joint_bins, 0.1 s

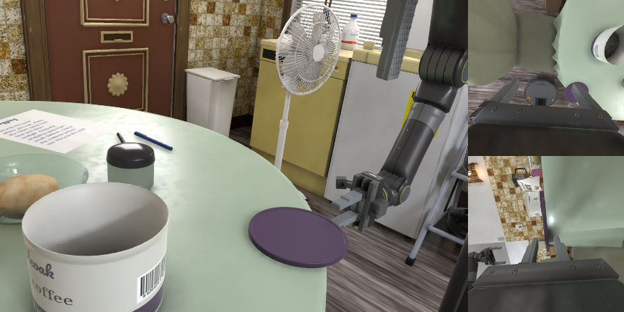R joints -23 -2 48 -2 64 -90, 284 -246 5, 100 -8 0, 0 0 -100, 31. L joints 61 -15 57 -1 -116 25, 620 -19 344, 0 0 -100, 0 -100 0, 110. Torso joints 857. Camera 928 44 386, -69 -61 -39, -69 72 10

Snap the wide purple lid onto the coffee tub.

130 128 128 129 126 128 73 128 128 128 128 128 128 255 128
